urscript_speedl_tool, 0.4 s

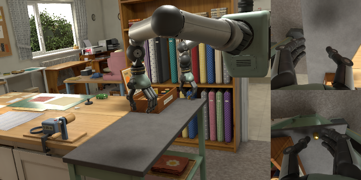R 309 489 1795, 6 100 -4, 88 -7 -46, 31, tips 0 -25 145, 23 23 147, 0 24 147, -23 24 147. L -6 348 1129, 2 100 -1, -87 2 50, 59, tips 0 39 145, 23 -37 147, 0 -38 147, -23 -38 147. Base. Camera 526, -2 23 97, 100 10 0

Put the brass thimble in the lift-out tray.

speedl(in_tool([0.002, -0.001, 0.023, 0.00, 0.00, 0.00]), a=5) # right
rq_move(222) # right
set_thumb([0.000, 0.016, 0.000]) # right
set_index([0.000, -0.017, 0.000]) # right
set_middle([0.000, -0.020, 0.000]) # right
set_ring([0.000, -0.022, 0.000]) # right
speedl(in_tool([0.000, 0.000, 0.000, 0.00, 0.00, 0.00]), a=5) # left
rq_move(134) # left
set_thumb([0.000, 0.000, 0.000]) # left
set_index([0.000, 0.000, 0.000]) # left
set_middle([0.000, 0.000, 0.000]) # left
set_ring([0.000, 0.000, 0.000]) # left
set_base([0.000, 0.000, 0.000])
